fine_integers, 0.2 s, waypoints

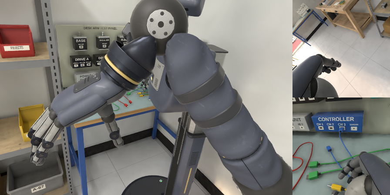R 32 -564 60, 64 18 -74, 27 -96 0, 14, tips 15 26 125, 15 67 125, 6 44 75, -10 40 66, -21 39 59. L 389 470 442, 0 0 -100, -100 0 0, 96, tips 15 12 123, 21 -106 124, 4 -106 125, -13 -107 122, -28 -104 102. Base. Camera 360 731 666, -24 -86 -46, -97 22 9
3186,-56365,5956,-28217,-3811,-10822,1402,1497,2626,12458,1550,6696,12546,641,4361,7454,-978,4009,6638,-2067,3926,5949,38851,46990,44185,22209,-22219,-4,9600,1501,1198,12309,2111,-10565,12424,395,-10618,12530,-1256,-10691,12154,-2815,-10438,10222,0,0,0

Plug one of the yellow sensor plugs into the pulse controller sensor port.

2955,-55866,5752,-28046,-4385,-10707,1430,1501,2571,12455,1533,6728,12549,637,4356,7457,-983,4014,6656,-2085,3935,5898,38856,47013,44172,22211,-22214,8,9600,1501,1197,12309,2112,-10565,12424,395,-10618,12530,-1257,-10691,12154,-2815,-10438,10222,4,-1,0
